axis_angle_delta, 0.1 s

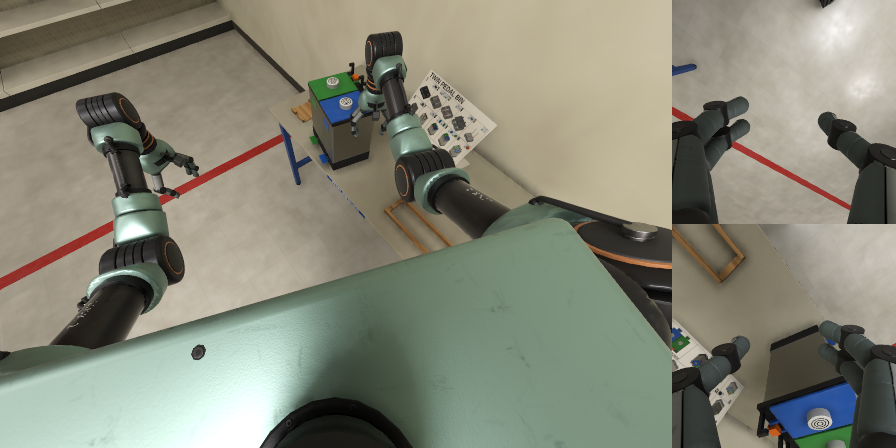R 640 -282 382, 1 0 -100, 26 97 0, 64, tips 0 -41 145, 12 40 147, -12 40 147. L 605 312 371, 1 0 -100, -82 57 -1, 64, tips 0 41 145, 12 -40 147, -12 -40 147. Base. Camera 106 -17 922, 40 -11 -91, -27 -96 0

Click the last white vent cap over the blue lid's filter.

right position: 0.2 0.0 -0.1; rotation: -0.11 0.99 0.01 0.2; gripper: 6.4; thumb: 0.0 0.0 0.0; index: 0.0 0.0 0.0; middle: 0.0 0.0 0.0
left position: 0.2 0.0 -0.1; rotation: 0.02 1.00 -0.03 0.2; gripper: 6.4; thumb: 0.0 0.1 0.0; index: 0.0 0.0 0.0; middle: 0.0 0.1 0.0
base: -1.6 0.0 0.1
